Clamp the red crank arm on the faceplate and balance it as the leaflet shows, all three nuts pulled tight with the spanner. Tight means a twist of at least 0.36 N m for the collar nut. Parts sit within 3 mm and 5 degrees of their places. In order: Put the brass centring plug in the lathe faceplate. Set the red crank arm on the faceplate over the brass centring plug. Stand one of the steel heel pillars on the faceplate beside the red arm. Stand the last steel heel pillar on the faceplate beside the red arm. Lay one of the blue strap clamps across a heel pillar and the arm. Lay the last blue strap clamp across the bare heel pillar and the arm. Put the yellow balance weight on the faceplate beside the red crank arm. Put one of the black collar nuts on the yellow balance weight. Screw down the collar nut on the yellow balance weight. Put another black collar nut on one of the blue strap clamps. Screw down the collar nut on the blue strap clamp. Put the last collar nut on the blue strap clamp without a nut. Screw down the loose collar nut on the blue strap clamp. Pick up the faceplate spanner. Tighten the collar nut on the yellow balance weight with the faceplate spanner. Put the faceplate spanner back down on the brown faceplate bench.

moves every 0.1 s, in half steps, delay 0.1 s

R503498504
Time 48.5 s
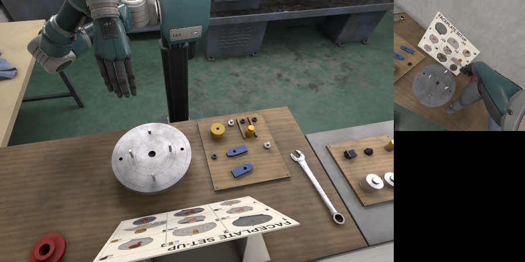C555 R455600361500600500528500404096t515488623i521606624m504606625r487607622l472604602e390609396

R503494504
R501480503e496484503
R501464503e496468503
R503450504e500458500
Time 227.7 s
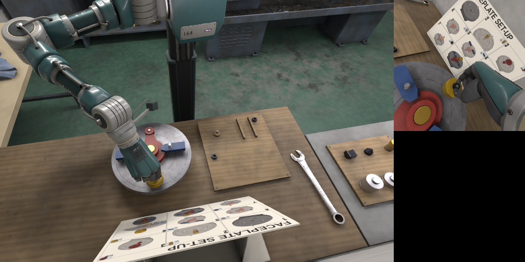C555 R467658320500600501560501420005t515533624i516561625m507545563r490541556l478541551e387593386

R503500503498588501500
R503500503498594501500e544504453
R503500503500600502500
R503500503500602502500
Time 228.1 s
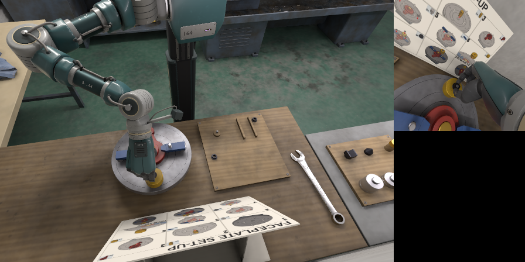C555 R467658320501600500499500400005t515533624i516561625m507545563r490543556l478542551e393595380

R503500503500602502500
R503500503501602502500t504510498e581512445
R503500503501602502500
R503500503501602502500e575496458
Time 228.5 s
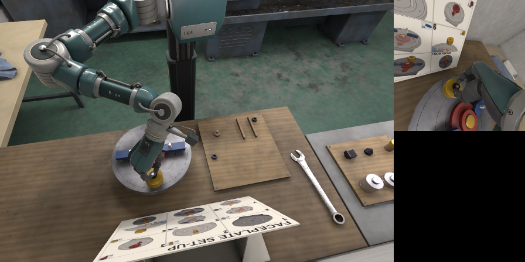C555 R467658320501600500424501435005t515532624i516560625m507545563r490543556l478542551e412598365

R504498501500562502500t502505498i500495498e552458471
R502496500500480502500t500500499i500499500
R500496502500416500500t500498500i500501500
R499498504500390500500t500498500
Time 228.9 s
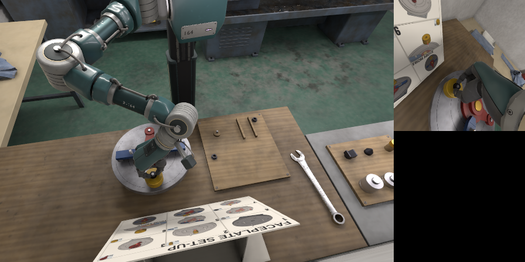C555 R468658319500600500414500448006t515532624i516561625m507545563r490543556l478542551e412592365

R501498504500386502500t499498500i500502500
R503498505500388502500t499498500i500503500
R503498503500390500500t499497500i500503500
R501498502499392498500t500498500m500500501r500499501l500500501
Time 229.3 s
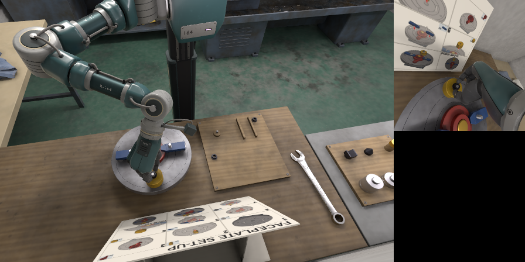C555 R467658320500600501470501404010t514529624i516564625m507545563r490543556l478542551e399591374

R501498502499400498500i500502500m500499505r500498504l500498504
R501498502498414500500m500500506l500499503
R502498500500424500500t501499501i499501500m500500506r500499506l500499504
R502498500500430498500m500500503l500500503
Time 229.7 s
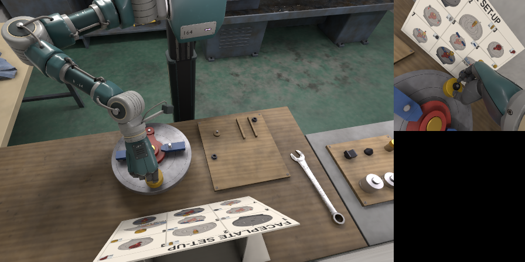C555 R468658320499600500542501409013t514527624i516567625m507544567r490541559l478540554e388592384

R500498500500432498500m499500502r500500504l500500503
R500498502499434498500m499500502
R501498502499434498500r500500502l501500502
R501498502500428500500m500500502r500499502l501499502
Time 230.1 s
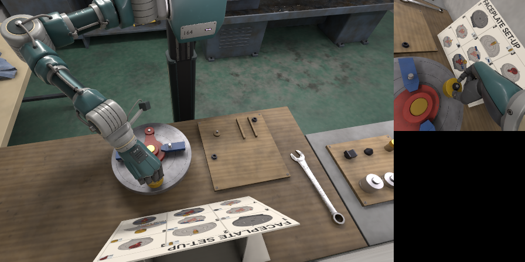C555 R467658320500600500581501441014t515526625i515567625m506544571r490541564l478541557e387592386

R503498503500420500500m500500502
R503498503500414500500
R501498502500404500500m500500501
R501498502500392500500m500499501
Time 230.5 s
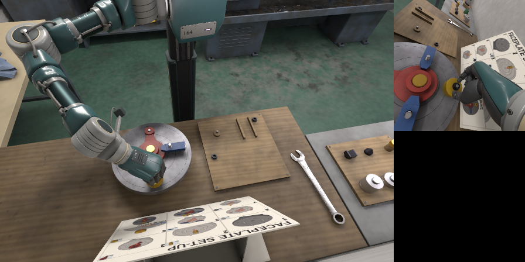C555 R467658320499600500600501495014t515526625i515567625m506544573r490540566l479540559e393594379

R503500503500388500500
R503500505500388500500t500504500i500497500
R501500504500388502500t500506500i500495500e593504444
R501500504500396502500t500506500i500495500
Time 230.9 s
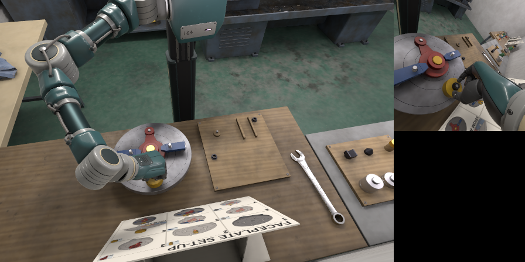C555 R468658320501600500572500569012t515527625i515567625m506543574r490540566l479540559e409598367

R501498502500434502500t500506500i500495500
Rt500501499i501495500
R497500503499496504500t500502499i500498499
Rt501506498i501494498r500500499
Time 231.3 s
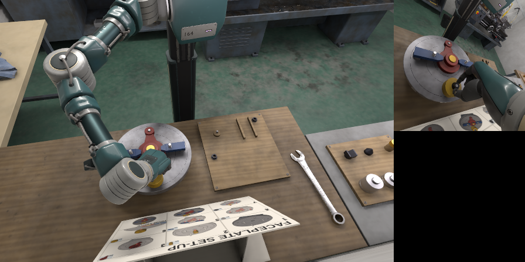C555 R468658320501600500530500595006t515531625i515562626m506543574r490540566l479540559e420598361

R500500502500508502500t502511497i502490497m500500497r500500497l500500498
R500500502500546502500t502508498i501493498l501500497e473500512
R500500502500588500500t502506499m500500497r500500497
R499500504500608500500t502507499i501492498m500500497r500500497l501501498e417500546
